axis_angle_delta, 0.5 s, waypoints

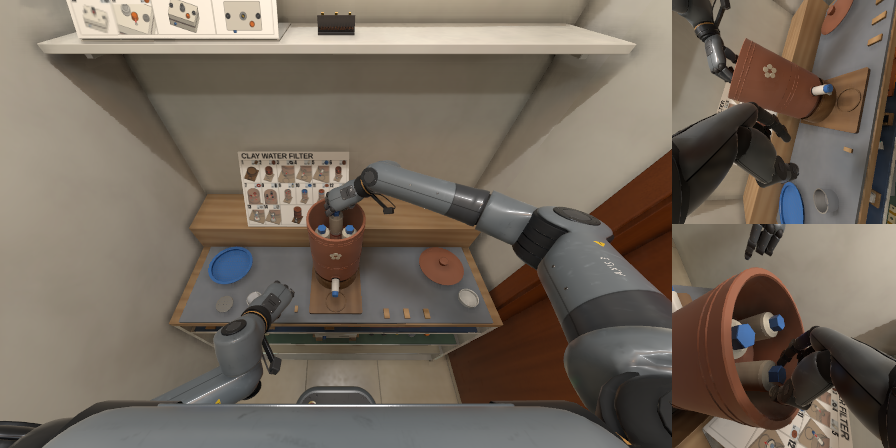R 640 0 337, 46 20 -86, -35 94 3, 17, tips 17 23 124, 25 69 125, 6 44 75, -13 41 66. L 365 165 253, 34 30 -89, -81 58 -11, 20, tips 17 -21 124, 26 -72 125, 6 -44 74, -13 -40 66. Base. Head 0 50. Camera 127 0 875, 64 0 -77, 0 -100 0

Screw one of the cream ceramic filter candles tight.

right position: -0.3 0.1 0.0; rotation: 0.00 0.00 1.00 25.3; thumb: 0.0 0.0 0.0; index: 0.0 -0.1 0.0; middle: 0.0 0.0 0.0; ring: 0.0 0.0 -0.1
left position: 0.0 0.0 0.0; gripper: 2.0; thumb: 0.0 0.1 0.0; index: 0.0 -0.1 0.0; middle: 0.0 0.0 0.0; ring: 0.0 -0.1 -0.1
base: 0.0 0.0 0.0
head: 0.2 0.0
